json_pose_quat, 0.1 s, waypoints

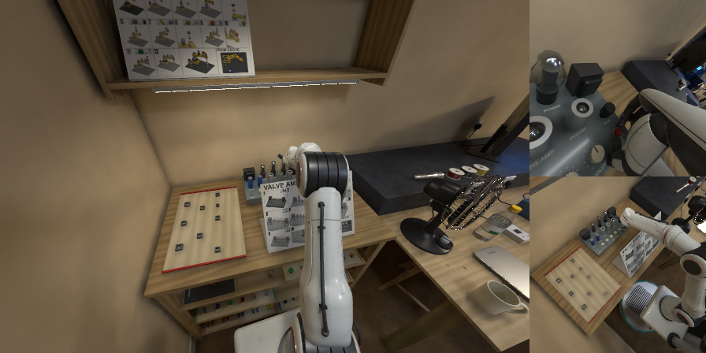R 716 -300 873, 0 -1 -100, 35 -94 0, 8, tips 24 45 154, 25 86 156, 9 64 89, -14 61 79, -31 60 72. Base. Camera 26 132 1545, 77 -21 -61, -27 -96 0
{"arm": {"position": [0.716, -0.300, 0.873], "rotation": [0.002, 0.984, 0.179, -0.002], "gripper": 0.008, "thumb": [0.024, 0.045, 0.154], "index": [0.025, 0.086, 0.156], "middle": [0.009, 0.064, 0.089], "ring": [-0.014, 0.061, 0.079], "little": [-0.031, 0.060, 0.072]}, "base": [0.000, 0.000, 0.000]}

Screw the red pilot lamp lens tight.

{"arm": {"position": [0.716, -0.300, 0.872], "rotation": [0.001, 0.983, 0.182, 0.001], "thumb": [0.024, 0.045, 0.155], "middle": [0.009, 0.063, 0.089], "ring": [-0.014, 0.062, 0.079]}, "base": [0.000, 0.000, 0.001]}
